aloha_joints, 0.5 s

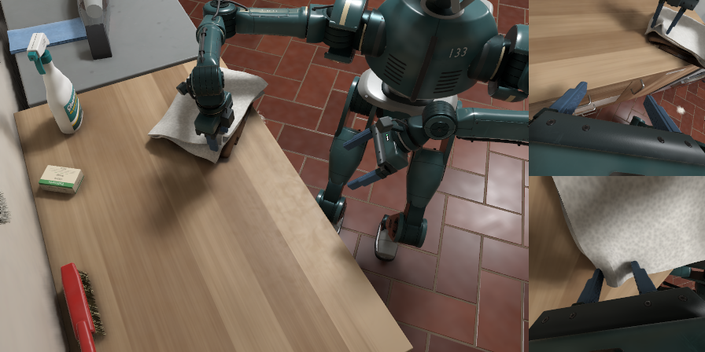R joints 90 77 -79 98 95 -107 -65, 396 -434 58, -12 1 -99, -99 4 12, 50. L joints 111 23 -100 109 -85 38 -162, 422 -100 125, 21 -67 -71, -95 -30 0, 101. Torso joints 310. Camera 1099 -91 940, -57 -18 -80, -32 95 2
[1.939, 0.405, -1.751, 1.911, -1.477, 0.671, -2.833, 0.92, 1.571, 1.343, -1.384, 1.714, 1.658, -1.863, -1.140, 0.45, 0.310]

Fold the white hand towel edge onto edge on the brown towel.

[1.938, 0.405, -1.750, 1.910, -1.477, 0.672, -2.833, 0.92, 1.562, 1.487, -1.352, 1.900, 1.620, -1.717, -1.108, 0.28, 0.310]
